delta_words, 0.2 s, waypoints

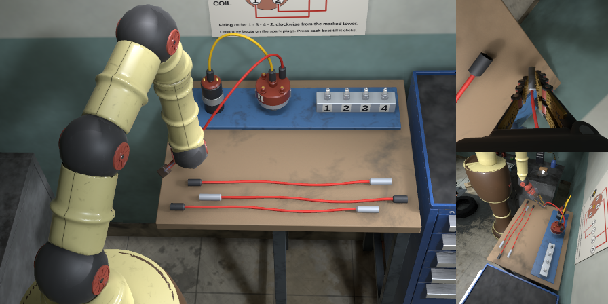R -220 1479 1157, -14 76 63, -66 -55 52, 16. Camera 2455, -6 79 61, 100 7 0

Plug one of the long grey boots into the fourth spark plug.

R right 21 up 14 near 1 ccw 1 tipright 1 close 16
